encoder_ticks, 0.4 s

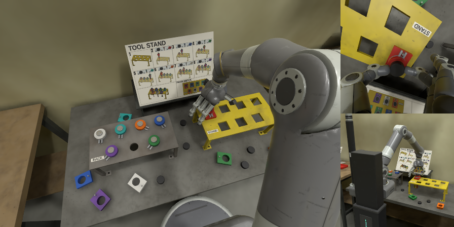R joints 18 34 2 96 -16 59 -145, 610 -158 179, 0 2 -100, -39 92 2, 32, tips 0 -29 157, 30 94 176, 0 27 160, -30 95 176. Torso joints 756. Base. Camera 222 151 839, 52 -14 -84, -27 -96 0
2256,2436,2074,3143,1866,2716,398,32,0,-29,157,30,94,176,0,27,160,-30,95,176,756,0,0,2048

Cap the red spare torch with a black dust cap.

2256,2437,2074,3142,1866,2715,398,38,0,-32,157,30,94,176,0,30,160,-30,95,177,756,0,0,2048
